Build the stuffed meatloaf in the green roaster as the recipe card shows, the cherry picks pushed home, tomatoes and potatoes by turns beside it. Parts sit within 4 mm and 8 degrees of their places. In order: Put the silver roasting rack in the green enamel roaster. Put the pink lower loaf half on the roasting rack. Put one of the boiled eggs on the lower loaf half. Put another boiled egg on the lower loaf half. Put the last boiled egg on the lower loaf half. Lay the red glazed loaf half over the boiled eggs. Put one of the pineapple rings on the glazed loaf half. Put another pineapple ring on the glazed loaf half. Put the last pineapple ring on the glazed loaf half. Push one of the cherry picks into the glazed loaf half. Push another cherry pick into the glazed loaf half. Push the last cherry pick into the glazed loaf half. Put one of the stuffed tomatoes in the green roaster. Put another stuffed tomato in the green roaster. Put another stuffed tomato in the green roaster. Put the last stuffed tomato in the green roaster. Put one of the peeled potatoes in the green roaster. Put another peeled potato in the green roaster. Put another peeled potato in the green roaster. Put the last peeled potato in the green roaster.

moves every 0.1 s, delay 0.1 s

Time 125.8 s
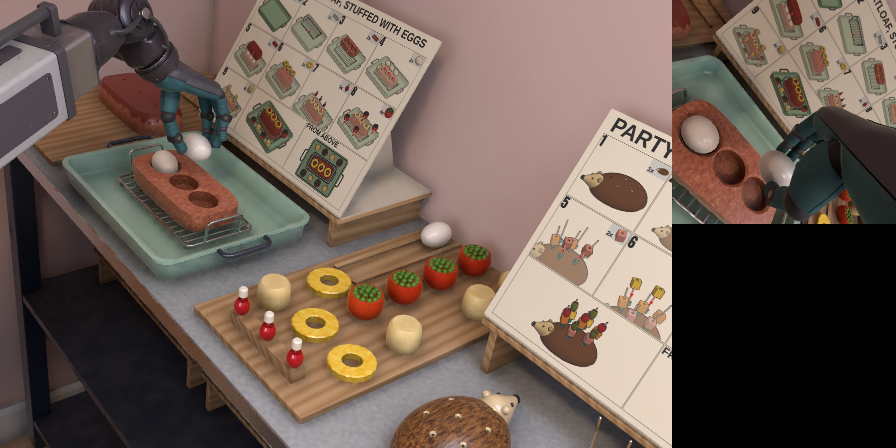C531 R463649546514598485573500568034t515523622i521572623m504572623r488567620l473569608e429604509

R494516507500503501500
R496517504
R499516502
R500514501
R501511500
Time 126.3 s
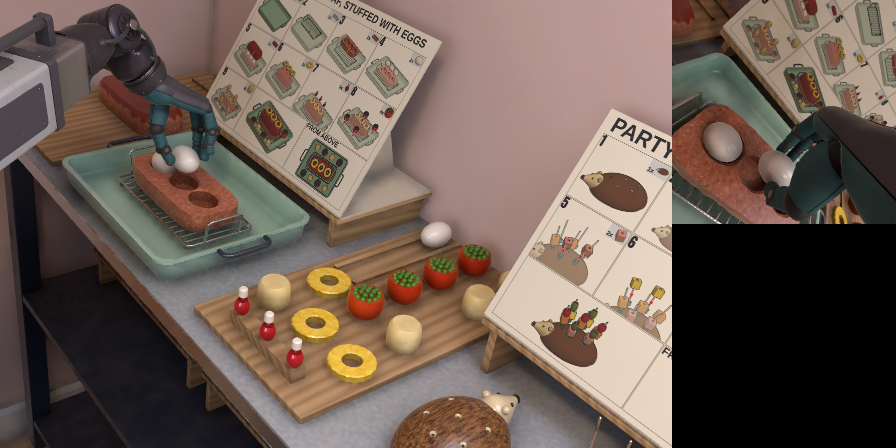C531 R459657549513598484578500563034t515523622i521572623m504572623r488567620l473569608e425610514

R501508499
R502504499
hold
hold
hold
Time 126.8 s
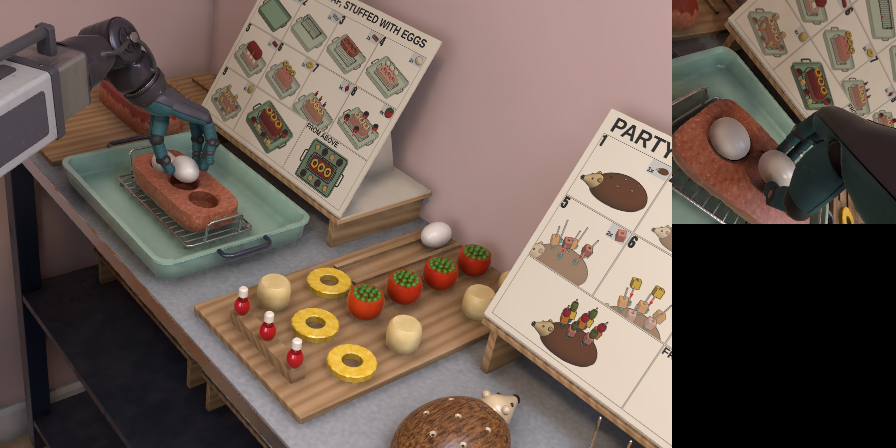C531 R459661549513598484577500563034t515523622i521572623m504572623r488567620l473569608e425613514

R500502500500501499500
R500505501499502499500
R500506502499501499500
R501506501499501499500t499511497i500494499m501496499
R500505500
R500504500
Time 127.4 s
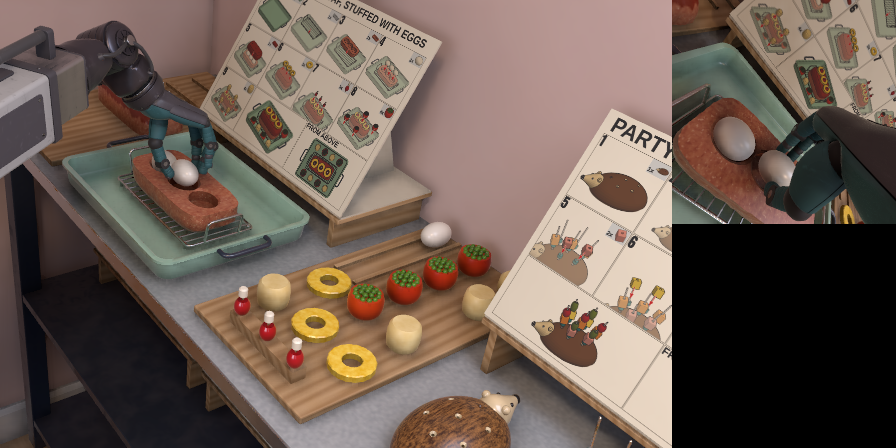C531 R459663550514597482579500562034t514523622i521572623m504572623r488567620l473569608e424615515

R500503500
R501503499
Rt502511498
hold
hold
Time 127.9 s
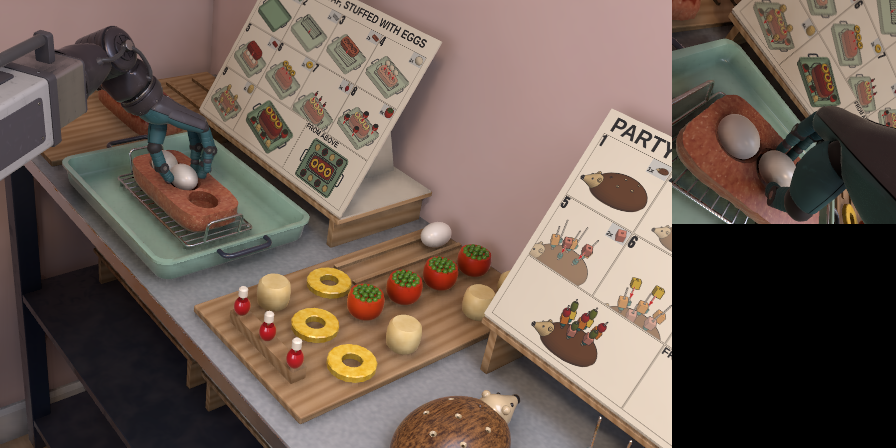C531 R459665550514597482579500561034t513523621i522572623m505572623r488567620l473569608e424616515

hold
hold
R502501500
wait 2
Rt501509498i499495500m500497499
Rt500503500i500498500m500499500
Rt500499500i500501500m500501500
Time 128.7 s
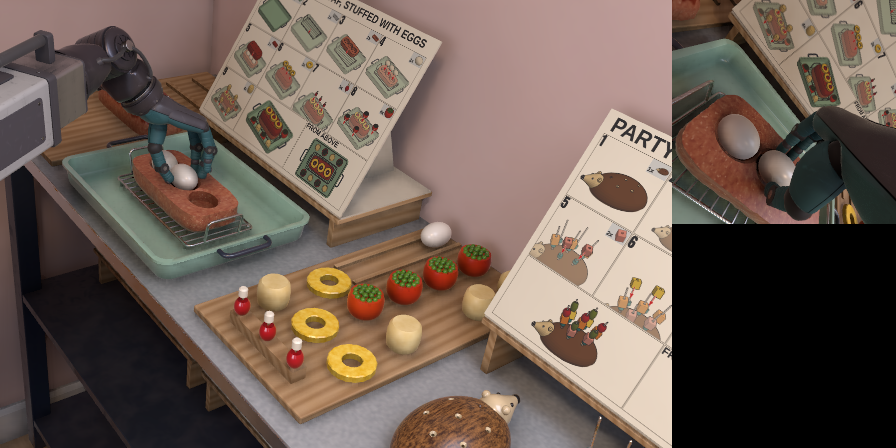C531 R459665550514597482579499561034t514523622i522572623m505572623r488567620l473569608e424617515

Rr500501500l500501500
Ri500501500m500501500r500502500l500502500
Rt500499500i500502500m500501500r500502500
Rt500497500i500504500m500503500r500504500l500504500
Rt501493500i500510500m500507500r500508500l500506500
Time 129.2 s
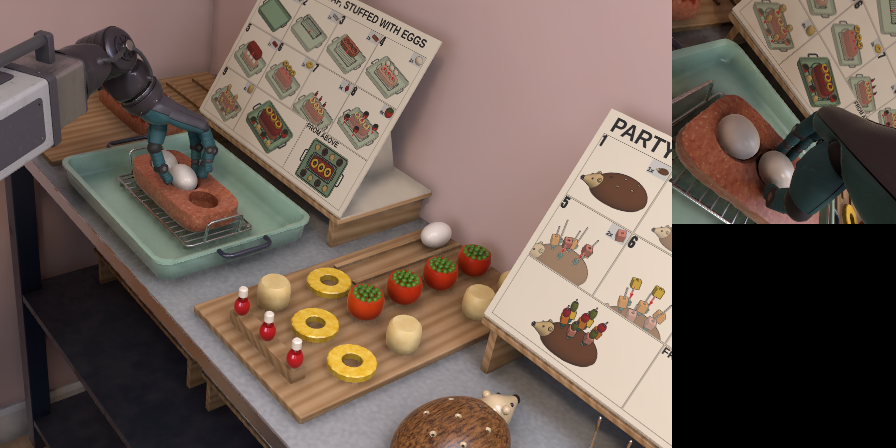C531 R459665550514597482579499561038t514520622i521572623m504574623r488569620l473570608e424617515

Rt501493500i500511500r500510500l500508499
Rt501494500i500510500m500503500r500508500l499508499
Rt502496500
Ri500499500
Ri500496500
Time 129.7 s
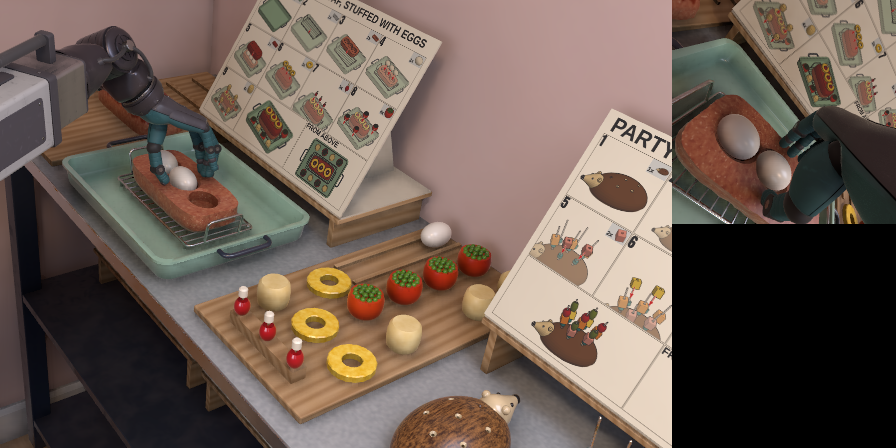C531 R459665550514597482579500561054t514514622i521585623m504580623r488580620l472581607e424617515

Ri500495500
Ri500498500
Rt501504500i500497500m500498499
R501500499503500502500t501510499i500495500m500497499
R501500498506499504500t501512498i499493500m500497499
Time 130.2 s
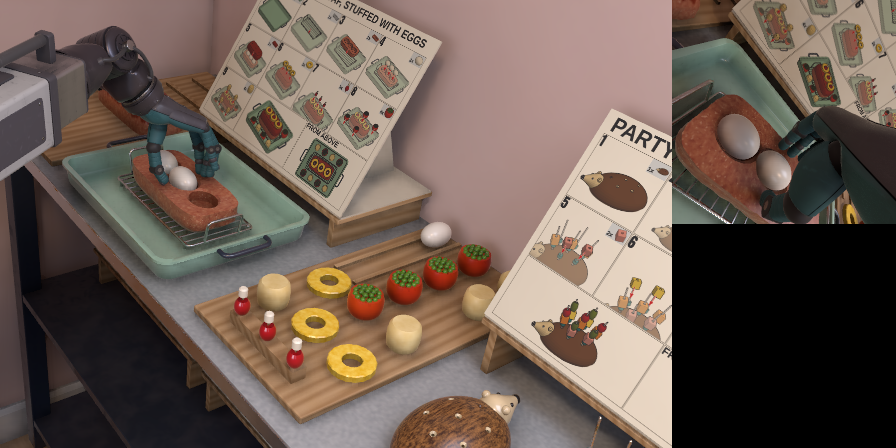C531 R459665550514597482579500561052t515513622i521580623m504580623r488580620l472582606e424617515

R502500498507499505500t501508499
R502500499506500505500t499493501i500504500m500503500
R501500499504500503500i501507500
R501500499503500502500i501505500
Rt500496501i500501500m500501501
